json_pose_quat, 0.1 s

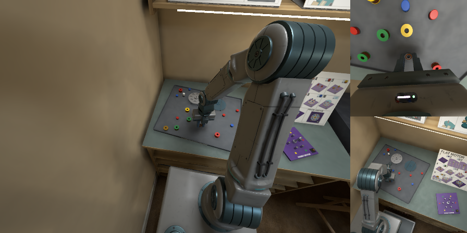R 434 92 41, 0 0 -100, 23 -97 0, 21. Base. Camera -4 163 683, 59 11 -80, 18 -98 0
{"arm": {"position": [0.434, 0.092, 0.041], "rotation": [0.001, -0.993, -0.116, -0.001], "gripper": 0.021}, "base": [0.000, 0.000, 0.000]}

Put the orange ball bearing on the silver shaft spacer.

{"arm": {"position": [0.434, 0.082, 0.068], "gripper": 0.016}}
